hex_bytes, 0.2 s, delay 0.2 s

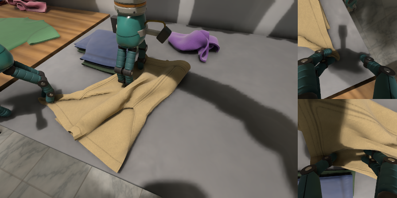R -37 230 278, -2 100 -2, -35 -2 -94, 62, tips 0 -35 145, 12 47 146, -12 42 146. L -278 225 165, -4 100 -2, -82 -4 -57, 63, tips 0 39 146, 12 -45 146, -12 -38 147. Base. Head 20 52. Camera 1027, 0 79 62, 100 0 0

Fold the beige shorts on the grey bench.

8008008008008008008768008008008008008008008008007E48498048008008009B880080080080082D801800800800800800800800800
